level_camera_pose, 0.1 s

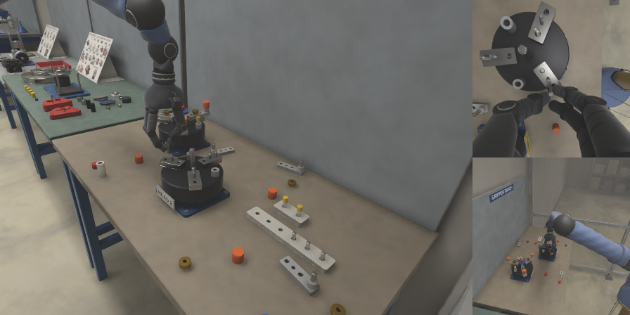R -191 389 780, -3 100 -6, -84 -6 -54, 0, tips 0 -13 176, 15 11 178, -15 6 176. Base. Camera 540, 2 48 88, 100 -5 0
R452597445497600494416494446000t500500500i500500500m500500500 B500500500

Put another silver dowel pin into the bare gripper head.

R451600444496600493416492447000t500503498i500496498
